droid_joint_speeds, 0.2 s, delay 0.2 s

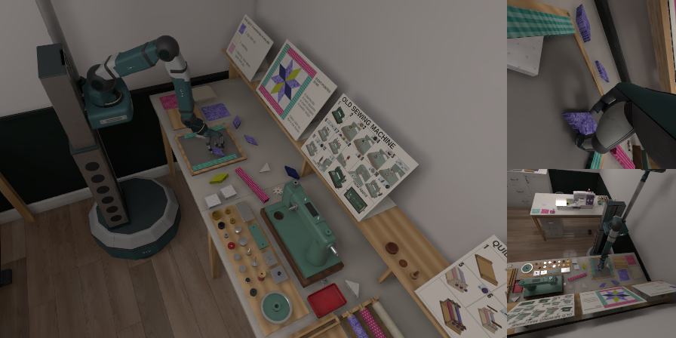R joints 27 56 121 -40 -37, 496 -227 24, 1 -41 -91, 100 4 0, 23, tips 15 20 124, 15 72 125, 6 43 69. Torso joints 687. Base. Camera 97 -1354 1247, 32 58 -75, 91 -42 7

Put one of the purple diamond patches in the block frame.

[0.00, 0.00, 0.00, 0.00, 0.00, 0.69, 0.002, -0.017, 0.001, 0.000, 0.020, 0.001, 0.000, 0.000, 0.000, 0.000, 0.000, 0.000, 0.00]
